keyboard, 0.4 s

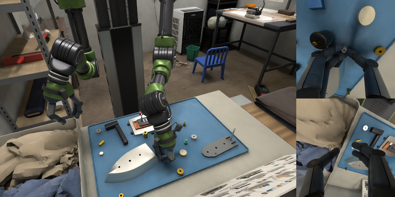R -305 427 485, 0 100 0, 66 0 75, 29, tips 0 -24 145, 12 23 147, -12 23 147. L 35 597 427, -3 100 4, 58 5 -81, 0, tips 0 9 144, 12 -14 147, -12 -3 144. Base. Camera 1419, -2 59 81, 100 4 0

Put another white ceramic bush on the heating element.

L> d1 r13 index 0 2 -1
